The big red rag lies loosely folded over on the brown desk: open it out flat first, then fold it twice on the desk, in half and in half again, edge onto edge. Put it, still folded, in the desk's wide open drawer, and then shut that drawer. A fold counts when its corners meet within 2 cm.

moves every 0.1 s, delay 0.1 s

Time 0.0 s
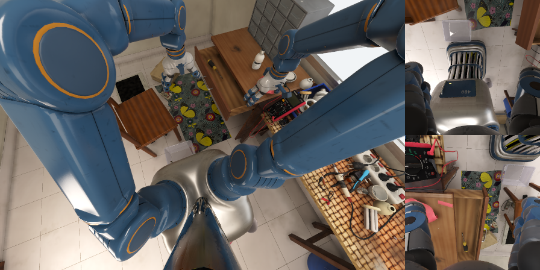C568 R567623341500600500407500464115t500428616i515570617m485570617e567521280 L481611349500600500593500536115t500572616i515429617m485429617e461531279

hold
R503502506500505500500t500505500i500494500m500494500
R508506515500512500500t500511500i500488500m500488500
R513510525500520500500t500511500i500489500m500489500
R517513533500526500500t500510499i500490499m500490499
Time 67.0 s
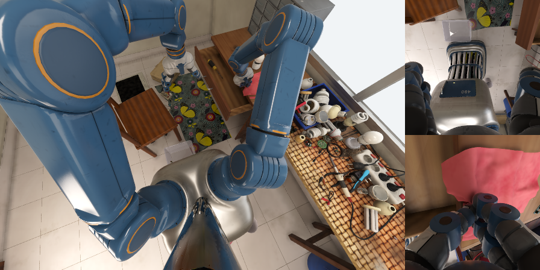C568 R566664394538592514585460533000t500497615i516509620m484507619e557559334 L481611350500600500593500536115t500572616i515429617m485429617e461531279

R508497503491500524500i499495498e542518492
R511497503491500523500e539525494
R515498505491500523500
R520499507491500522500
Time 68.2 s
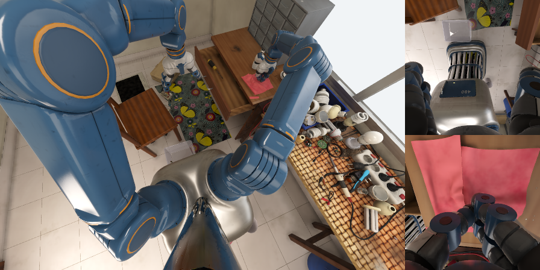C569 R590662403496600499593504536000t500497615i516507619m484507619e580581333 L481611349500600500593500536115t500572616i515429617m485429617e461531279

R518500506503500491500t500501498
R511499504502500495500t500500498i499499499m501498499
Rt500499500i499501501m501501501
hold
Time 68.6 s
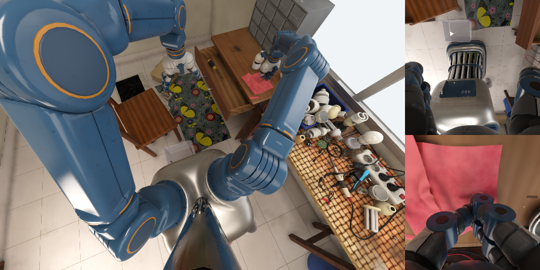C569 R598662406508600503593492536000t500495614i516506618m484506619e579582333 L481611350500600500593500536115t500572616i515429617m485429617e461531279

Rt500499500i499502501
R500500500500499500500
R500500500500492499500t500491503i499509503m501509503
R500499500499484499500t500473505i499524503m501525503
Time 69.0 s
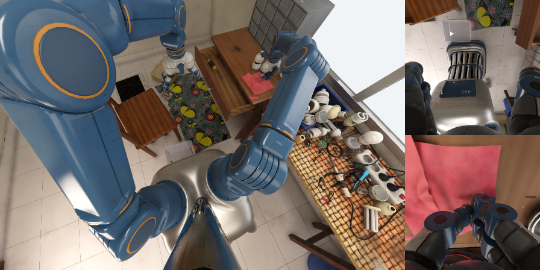C569 R598662406508600503593492537000t500494615i516507619m484507619e579582333 L481611350500600500593500536115t500572616i515429617m485429617e461531279

R500499500498481499500t500466502i500531500m500532500
R500499500498480499500t500470499i500529496m500530496
R500499500499480499500t500482497
R500499500499480499500
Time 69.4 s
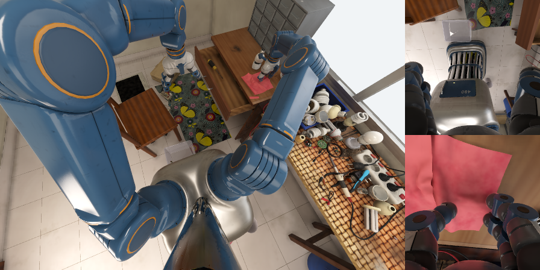C569 R598662406509600503579491560043t500465618i515530621m485530621e579582333 L481611350500600500593500536115t500572616i515429617m485429617e461531279

R500499500499480499500i500507498e505502498
R500499500498480499500t500498499i500504499
R501499500498481499500
R500499500499481499500
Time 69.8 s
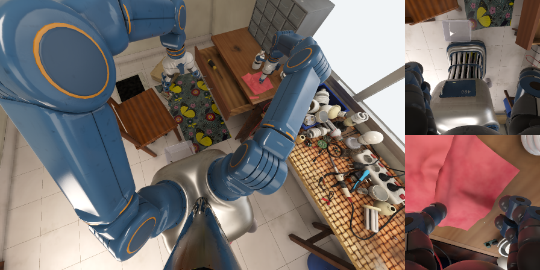C569 R598662406509599504557492582063t500456616i515542618m485542618e581582332 L481611350500600500593500536115t500572616i515429617m485429617e461531279

R500500500499480500500
R500499500498480500500
R500499500498481499500
R500499500499481499500
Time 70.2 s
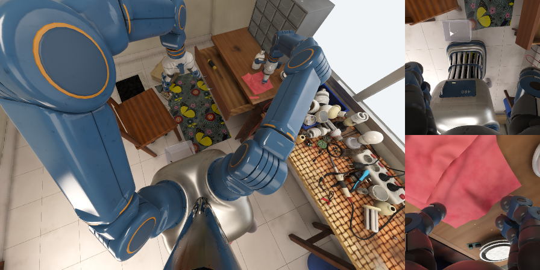C569 R598662407509600504530493595065t500456616i515543617m485543618e581582332 L481611350500600500593500536115t500572616i515429617m485429617e461531279

R500499500499480499500
R500500499499480499500
R500500500499481499500
R501499500498481499500
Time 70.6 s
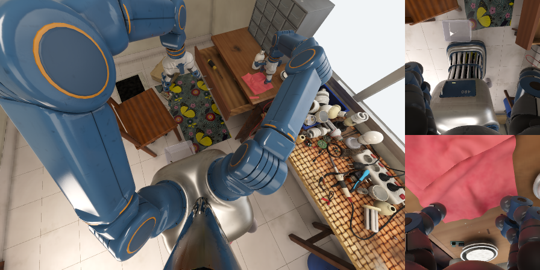C569 R598662407509599505500495600065t500456616i515543617m485543618e582582332 L481611350500600500593500536115t500572616i515429617m485429617e461531279

R500499500498481499500
R500501500499483499500
R500503500500490500500
R500506500
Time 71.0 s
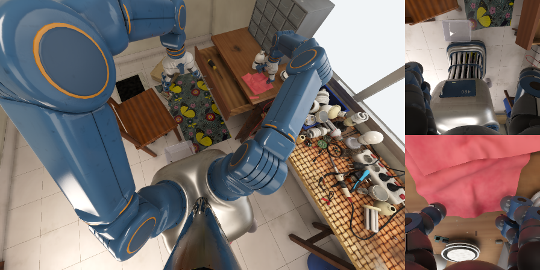C569 R598662407509599506472497596065t500456616i515543617m485543618e583583331 L481611350500600500593500536115t500572616i515429617m485429617e461531279

R500507500
R500507500
R500507500
R500507499
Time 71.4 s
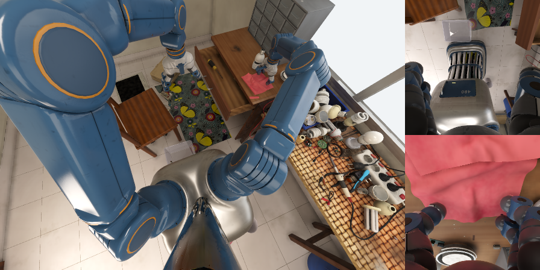C569 R598665407509599506469497595065t500456616i515543617m485543618e583584332 L481611349500600500593500536115t500572616i515429617m485429617e461531279

R500507499
R500507499
R500504500
hold
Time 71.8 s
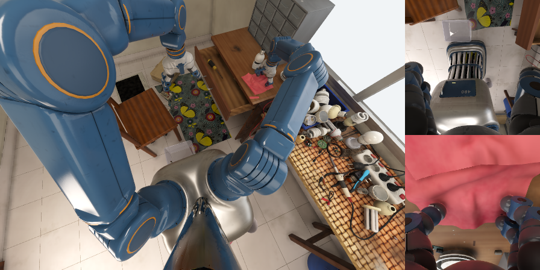C568 R598668407509599506469497595065t500455616i515543617m485543618e583586332 L481611350500600500593500536115t500572616i515429617m485429617e461531279

R500502500500500500500
hold
R499502499t500497501i500503500m500503500
R492503497t500496501i500505500m500504500
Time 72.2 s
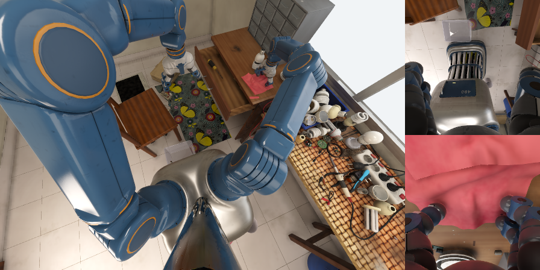C568 R598668407509599506469497595065t500455616i515543617m485543618e582586332 L481611350500600500593500536115t500572616i515429617m485429617e461531279

R483504494t500495501
R478505493t500496500i500502500
R478506493t500497500i500501500
R478506493
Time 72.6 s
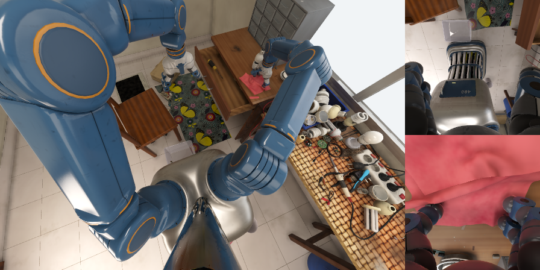C568 R591668405510599506469498595073t500451616i514546617m485546618e582582332 L481611350500600500593500536115t500572616i515429617m485429617e461531280

R478506492
R477507492
R477507492i502502500
R477507492t500501501
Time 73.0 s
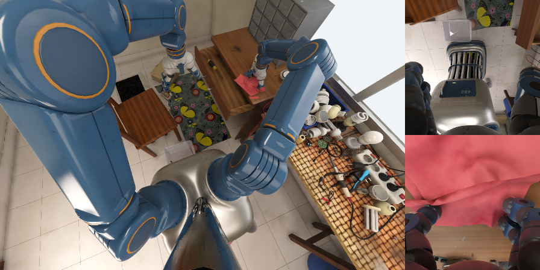C568 R583668402510599506469498595074t500450616i513546617m485546618e580577332 L481611350500600500593500536115t500572616i515429617m485429617e461531280

R477507492i503502501
R477507493t500502500
R478507493i503502501
R486507495i504503501
